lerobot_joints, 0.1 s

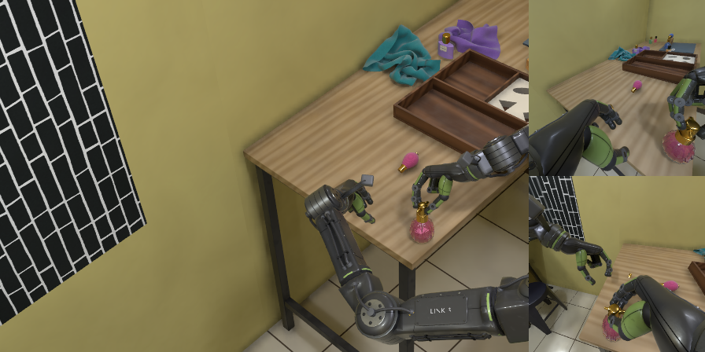R joints 74 34 -86 116 -144 60 -73, 479 25 101, 3 57 -82, 100 -5 0, 13, tips 15 34 123, 23 62 125, 6 62 124, -10 43 55, -22 42 50. L joints 60 30 -49 68 90 -67 -3, 581 103 77, -30 -43 -86, -81 58 -1, 39, tips 15 -20 124, 24 -74 125, 6 -74 125, -10 -40 66, -22 -39 60. Torso joints 387. Base. Camera -341 1044 1484, 59 -42 -69, -66 -74 -12
{"right_j1.pos": 74.1, "right_j2.pos": 34.3, "right_j3.pos": -86.0, "right_j4.pos": 116.3, "right_j5.pos": -144.1, "right_j6.pos": 59.7, "right_j7.pos": -73.1, "right_grip.pos": 13, "right_thumb_x.pos": 14.7, "right_thumb_y.pos": 33.9, "right_thumb_z.pos": 123.2, "right_index_x.pos": 23.3, "right_index_y.pos": 61.6, "right_index_z.pos": 124.8, "right_middle_x.pos": 5.8, "right_middle_y.pos": 61.7, "right_middle_z.pos": 124.0, "right_ring_x.pos": -9.9, "right_ring_y.pos": 43.2, "right_ring_z.pos": 55.5, "right_little_x.pos": -22.1, "right_little_y.pos": 42.3, "right_little_z.pos": 50.5, "left_j1.pos": 59.8, "left_j2.pos": 30.2, "left_j3.pos": -49.3, "left_j4.pos": 68.3, "left_j5.pos": 90.4, "left_j6.pos": -66.8, "left_j7.pos": -3.5, "left_grip.pos": 41, "left_thumb_x.pos": 14.8, "left_thumb_y.pos": -20.0, "left_thumb_z.pos": 124.2, "left_index_x.pos": 23.7, "left_index_y.pos": -74.4, "left_index_z.pos": 125.3, "left_middle_x.pos": 5.9, "left_middle_y.pos": -74.1, "left_middle_z.pos": 125.1, "left_ring_x.pos": -9.7, "left_ring_y.pos": -39.9, "left_ring_z.pos": 66.0, "left_little_x.pos": -21.7, "left_little_y.pos": -39.1, "left_little_z.pos": 60.0, "t1.pos": 386.7, "forward.pos": 0.0, "left.pos": 0.0, "turn_left.pos": 0.0}

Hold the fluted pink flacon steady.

{"right_j1.pos": 74.0, "right_j2.pos": 34.3, "right_j3.pos": -86.1, "right_j4.pos": 116.3, "right_j5.pos": -144.2, "right_j6.pos": 59.6, "right_j7.pos": -73.1, "right_grip.pos": 0, "right_thumb_x.pos": 16.6, "right_thumb_y.pos": 61.8, "right_thumb_z.pos": 111.3, "right_index_x.pos": 21.4, "right_index_y.pos": 47.4, "right_index_z.pos": 119.6, "right_middle_x.pos": 5.3, "right_middle_y.pos": 45.7, "right_middle_z.pos": 116.0, "right_ring_x.pos": -10.1, "right_ring_y.pos": 42.6, "right_ring_z.pos": 55.9, "right_little_x.pos": -21.8, "right_little_y.pos": 42.4, "right_little_z.pos": 50.6, "left_j1.pos": 55.0, "left_j2.pos": 34.0, "left_j3.pos": -47.5, "left_j4.pos": 75.8, "left_j5.pos": 90.6, "left_j6.pos": -62.8, "left_j7.pos": 4.0, "left_grip.pos": 49, "left_thumb_x.pos": 14.8, "left_thumb_y.pos": -18.0, "left_thumb_z.pos": 124.2, "left_index_x.pos": 23.7, "left_index_y.pos": -75.4, "left_index_z.pos": 125.3, "left_middle_x.pos": 5.9, "left_middle_y.pos": -76.0, "left_middle_z.pos": 125.1, "left_ring_x.pos": -9.7, "left_ring_y.pos": -39.7, "left_ring_z.pos": 66.0, "left_little_x.pos": -21.5, "left_little_y.pos": -39.1, "left_little_z.pos": 60.1, "t1.pos": 386.7, "forward.pos": -0.2, "left.pos": -0.2, "turn_left.pos": 0.0}
